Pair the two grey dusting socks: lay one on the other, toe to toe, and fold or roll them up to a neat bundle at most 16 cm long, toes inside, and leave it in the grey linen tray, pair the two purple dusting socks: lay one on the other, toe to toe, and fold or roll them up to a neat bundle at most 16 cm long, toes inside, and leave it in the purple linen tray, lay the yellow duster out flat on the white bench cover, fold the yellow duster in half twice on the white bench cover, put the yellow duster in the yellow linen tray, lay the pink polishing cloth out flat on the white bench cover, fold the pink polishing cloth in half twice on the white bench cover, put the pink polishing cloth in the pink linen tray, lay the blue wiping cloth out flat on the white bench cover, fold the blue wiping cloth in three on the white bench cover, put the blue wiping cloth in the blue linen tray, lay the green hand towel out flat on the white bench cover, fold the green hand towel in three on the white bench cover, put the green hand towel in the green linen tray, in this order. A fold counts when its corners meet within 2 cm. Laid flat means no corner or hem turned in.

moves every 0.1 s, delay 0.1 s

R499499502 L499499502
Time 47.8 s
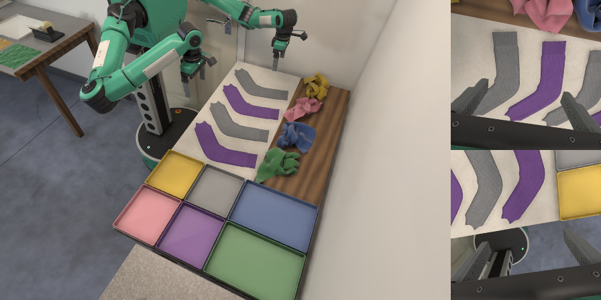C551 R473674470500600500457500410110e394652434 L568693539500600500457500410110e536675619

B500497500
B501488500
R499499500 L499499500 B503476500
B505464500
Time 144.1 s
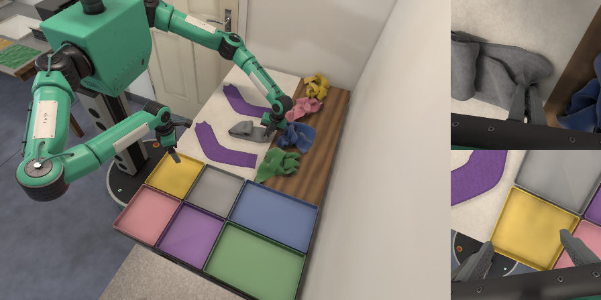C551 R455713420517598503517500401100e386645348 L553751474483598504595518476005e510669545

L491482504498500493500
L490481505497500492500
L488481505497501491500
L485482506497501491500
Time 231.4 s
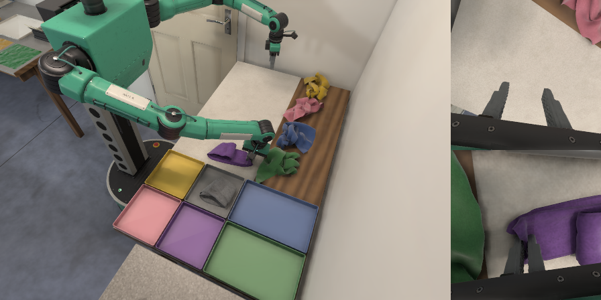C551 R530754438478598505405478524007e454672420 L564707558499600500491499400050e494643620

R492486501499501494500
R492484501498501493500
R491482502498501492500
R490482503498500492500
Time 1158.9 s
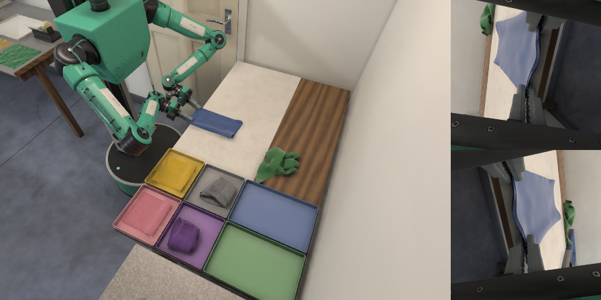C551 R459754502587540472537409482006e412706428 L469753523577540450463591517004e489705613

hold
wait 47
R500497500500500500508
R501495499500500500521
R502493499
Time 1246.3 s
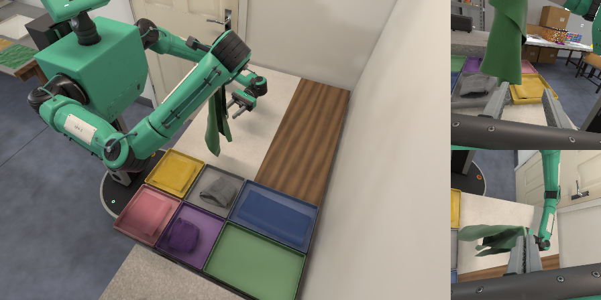C551 R497625431483570570520433572003e436641364 L506706465432511427427500568050e484709577

hold
hold
hold
hold
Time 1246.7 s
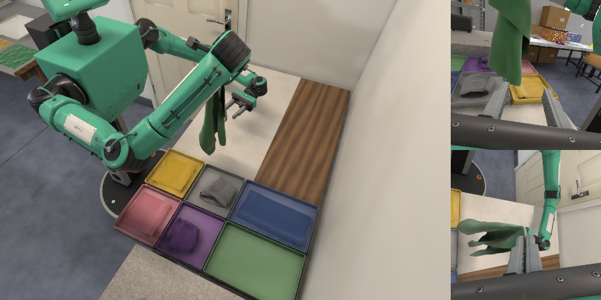C551 R497625431483570570520433572003e436641364 L506706465432511427427500568050e484709577

hold
hold
hold
hold
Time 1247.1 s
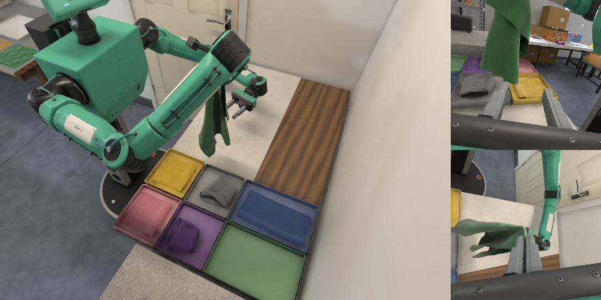C551 R497625431483570570520433572003e436641364 L506706465432511427427500568050e484709577

hold
hold
hold
hold
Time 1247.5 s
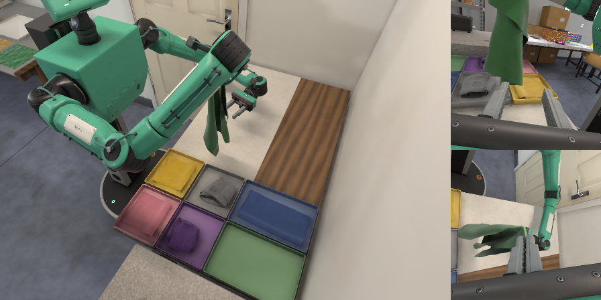C551 R497625431483570570520433572003e436641364 L506706465432511427427500568050e484709577

hold
hold
hold
hold
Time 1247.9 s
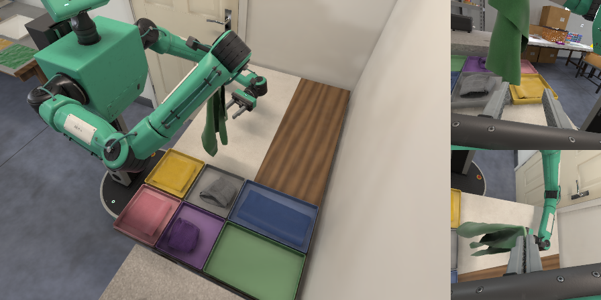C551 R497625431483570570520433572003e436641364 L506706465432511427427500568050e484709577

hold
hold
hold
hold
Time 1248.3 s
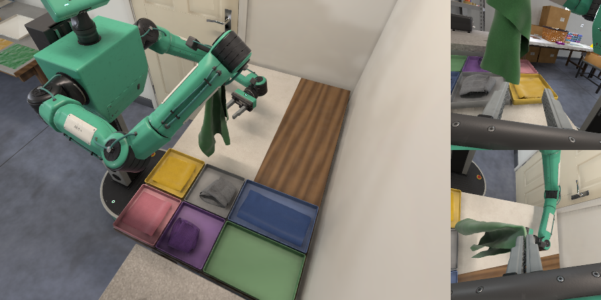C551 R497625431483570570520433572003e436641364 L506706465432511427427500568050e484709577

hold
hold
hold
hold
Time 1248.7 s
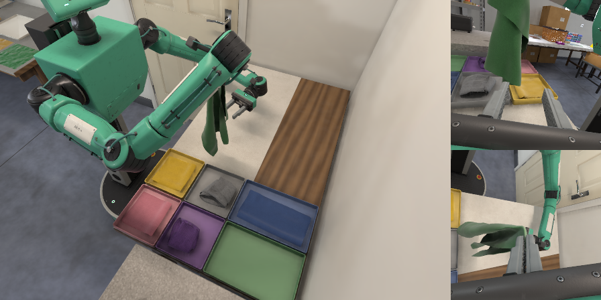C551 R497625431483570570520433572003e436641364 L506706465432511427427500568050e484709577

hold
hold
hold
hold
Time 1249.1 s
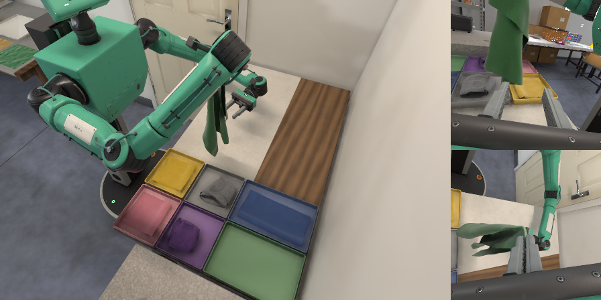C551 R497625431483570570520433572003e436641364 L506706465432511427427500568050e484709577

hold
hold
hold
hold
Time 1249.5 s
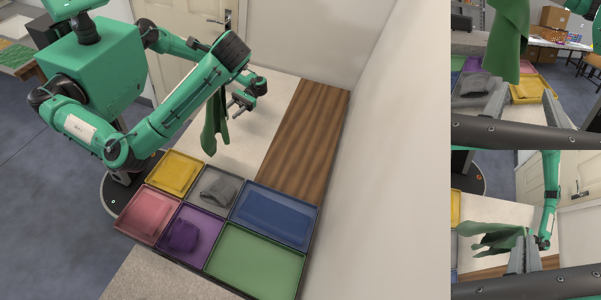C551 R497625431483570570520433572003e436641364 L506706465432511427427500568050e484709577

hold
hold
hold
hold
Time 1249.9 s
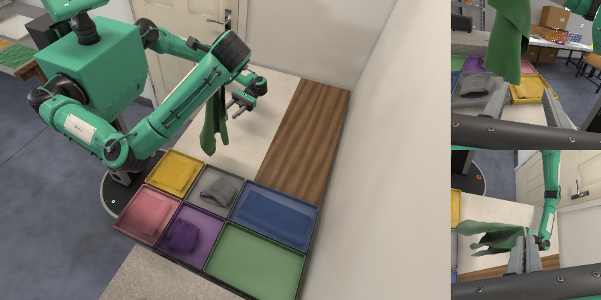C551 R497625431483570570520433572003e436641364 L506706465432511427427500568050e484709577

hold
hold
hold
hold
